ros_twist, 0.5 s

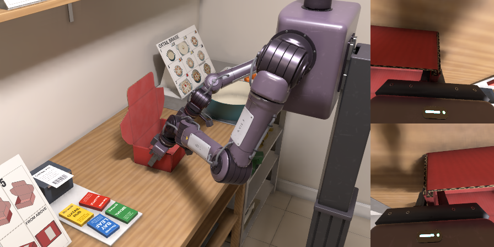R 560 -151 29, 49 4 -87, -8 100 0, 23. L 538 80 27, 49 4 -87, -8 100 0, 9. Base. Camera -135 1123 885, 40 -78 -49, -88 -47 2

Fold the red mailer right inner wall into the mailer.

right_twist: {linear: {x: -0.038, y: -0.009, z: 0.128}, angular: {x: 0.01, y: -0.01, z: 0.01}}
right_gripper: {position: 0.000}
left_twist: {linear: {x: 0.000, y: 0.000, z: 0.000}, angular: {x: 0.00, y: 0.00, z: 0.00}}
left_gripper: {position: 0.007}
cmd_vel: {linear: {x: 0.000, y: 0.000}, angular: {z: 0.000}}
